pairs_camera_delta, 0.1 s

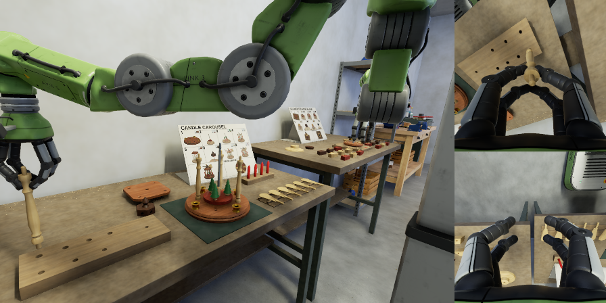R 609 -63 1032, -5 97 22, -74 11 -66, 46, tips 18 -31 147, 18 31 146, -18 31 146, -18 -31 146. L -428 64 500, -5 97 23, -98 0 -21, 8, tips 18 13 146, 18 -11 145, -18 -6 143, -18 6 143. Base. Camera 1160, 5 -97 -22

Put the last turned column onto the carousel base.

R: position x=+0 y=+0 z=+0 grip=+1 thumb thumb_x=+0 thumb_y=-1 thumb_z=+0 index index_x=+0 index_y=+0 index_z=+0 middle middle_x=+0 middle_y=+0 middle_z=+0 ring ring_x=+0 ring_y=+0 ring_z=+0 | L: position x=+12 y=-1 z=+7 rotation rx=-0.1 ry=+1.0 rz=+0.2 grip=-8 thumb thumb_x=+0 thumb_y=-12 thumb_z=-5 index index_x=+0 index_y=+17 index_z=-8 middle middle_x=+0 middle_y=+11 middle_z=-5 ring ring_x=+0 ring_y=-11 ring_z=-5 | base forward=+0 left=+0 turn_left=+0.0
